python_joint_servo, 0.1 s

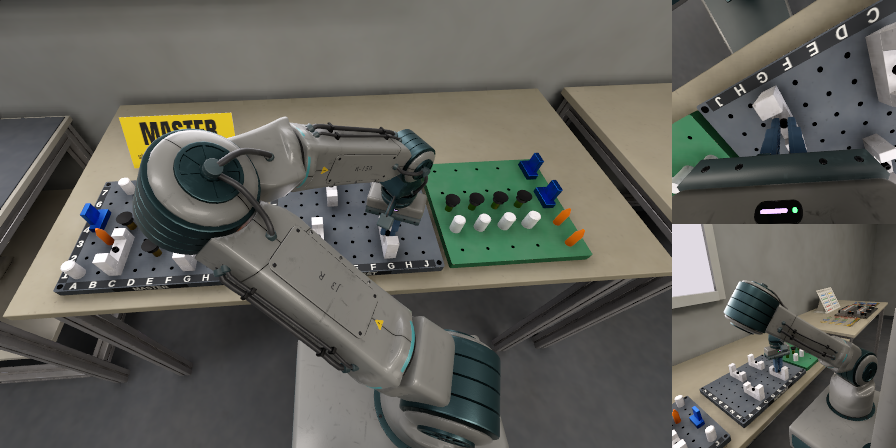R joints -71 54 -89 136 64 64 141, 395 24 60, 1 1 -100, 33 94 1, 10. Torso joints 494. Base. Head -1 54. Camera -4 149 645, 58 -1 -81, -1 -100 0
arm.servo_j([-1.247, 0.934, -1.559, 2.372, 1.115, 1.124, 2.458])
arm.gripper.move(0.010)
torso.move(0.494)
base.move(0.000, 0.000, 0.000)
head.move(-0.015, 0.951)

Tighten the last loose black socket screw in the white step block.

arm.servo_j([-1.248, 0.933, -1.559, 2.372, 1.115, 1.123, 2.455])
arm.gripper.move(0.000)
head.move(-0.017, 0.949)
